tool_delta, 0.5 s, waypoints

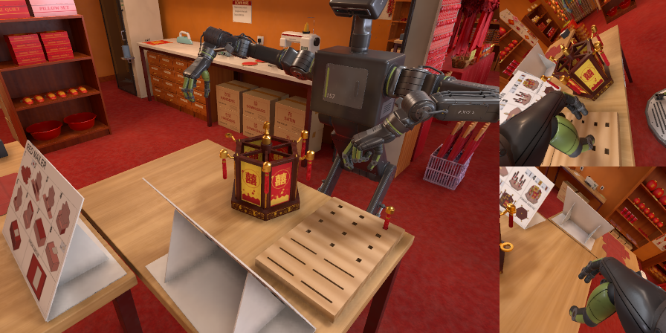R -192 360 1150, 0 100 -2, -69 -1 -72, 53, tips 15 13 124, 24 80 125, 6 81 125, -10 41 66, -22 39 60. L 327 462 806, -1 100 2, 98 1 -22, 38, tips 15 -20 124, 24 -73 125, 6 -73 125, -10 -40 66, -21 -39 60. Base. Camera 626, 0 50 87, 100 0 0

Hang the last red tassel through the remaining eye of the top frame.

R500500500500500500501t500500500i500500500m500500500r500500500l501500499 L432587556499499501500t500500500i500499500m500500500r500500500l500500499 B500500500
